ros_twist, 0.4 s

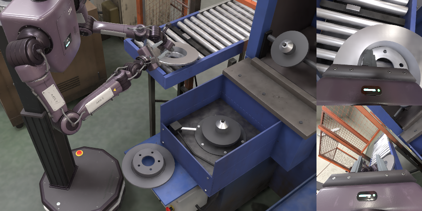R 474 223 1167, 50 87 1, 59 -33 -74, 41. L 476 522 937, 38 48 -79, 79 -61 1, 0. Camera 690 -1075 2149, -13 68 -72, 98 18 0

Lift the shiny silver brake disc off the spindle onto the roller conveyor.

right_twist: {linear: {x: 0.003, y: -0.012, z: 0.000}, angular: {x: 0.00, y: 0.00, z: -0.02}}
right_gripper: {position: 0.041}
left_twist: {linear: {x: -0.003, y: 0.059, z: -0.005}, angular: {x: 0.00, y: 0.00, z: -0.02}}
left_gripper: {position: 0.000}
